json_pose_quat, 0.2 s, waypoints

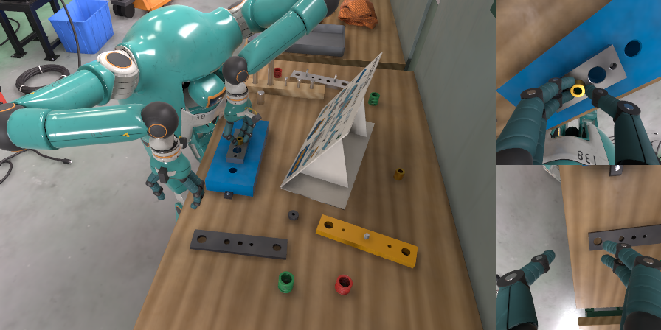R 419 -308 133, 0 0 -100, 82 58 0, 69, tips 0 -44 146, 12 43 146, -12 42 146. L 317 -18 82, -1 2 -100, 0 -100 -2, 13, tips 0 17 145, 12 -13 147, -12 -13 147. Base. Camera 929 -547 784, -52 48 -71, 69 73 -1
{"right": {"position": [0.419, -0.308, 0.133], "rotation": [0.001, 0.460, 0.888, -0.001], "gripper": 0.069, "thumb": [0.000, -0.044, 0.146], "index": [0.012, 0.043, 0.146], "middle": [-0.012, 0.042, 0.146]}, "left": {"position": [0.317, -0.018, 0.082], "rotation": [0.008, -1.000, 0.001, 0.005], "gripper": 0.013, "thumb": [0.000, 0.017, 0.145], "index": [0.012, -0.013, 0.147], "middle": [-0.012, -0.013, 0.147]}, "base": [0.000, 0.000, 0.000]}

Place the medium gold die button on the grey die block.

{"left": {"position": [0.317, -0.018, 0.087], "rotation": [0.007, -1.000, 0.001, 0.004], "gripper": 0.000, "thumb": [0.000, 0.016, 0.145], "index": [0.012, -0.013, 0.146], "middle": [-0.012, -0.013, 0.146]}}
